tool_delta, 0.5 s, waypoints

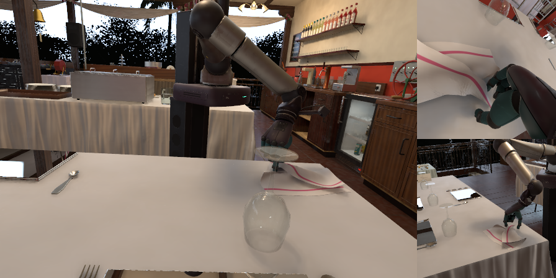R 228 265 677, 1 100 0, -56 1 -83, 24, tips 15 19 124, 16 73 125, 6 44 74, -10 40 65, -21 39 59. Camera 285, 2 27 96, 100 -6 0

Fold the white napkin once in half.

R500493497493500499491t500510498i501491499m500500499r500500499l500500499
